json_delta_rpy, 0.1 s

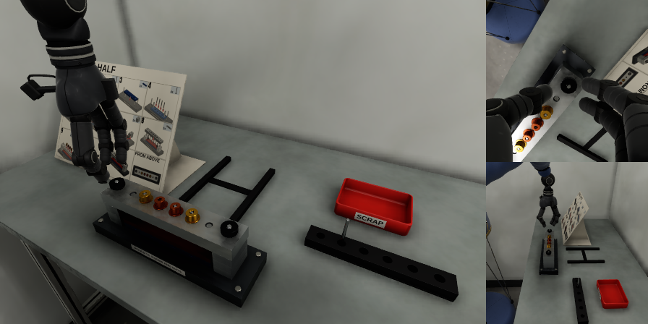R 575 7 162, 0 0 -100, 84 54 0, 37, tips 0 -31 176, 15 28 177, -15 28 177. Base. Camera 319 -420 435, 74 40 -54, 47 -88 -1

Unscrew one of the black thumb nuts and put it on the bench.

{"arm": {"position": {"x": 1.5, "y": -0.5, "z": -8.5}, "rotation": {"roll": 0.0, "pitch": 0.1, "yaw": 0.8}, "grip": 0.25, "index": {"index_x": 0.0, "index_y": -1.1, "index_z": 0.3}, "middle": {"middle_x": 0.0, "middle_y": -1.1, "middle_z": 0.3}}}
